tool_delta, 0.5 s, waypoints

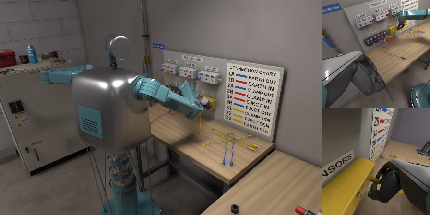R 278 668 1438, 34 86 38, 66 7 -74, 10, tips 18 29 106, 18 64 108, 6 44 74. L -422 560 1593, 21 91 -37, -87 0 -50, 8, tips 18 -30 107, 18 -63 108, 6 -43 74. Base. Camera 790, -2 41 91, 100 6 0

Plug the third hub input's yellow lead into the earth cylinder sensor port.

R503492487502502499503t499498500i499502500m500500500 L500500500500500500501t500500500i500500500m500500500
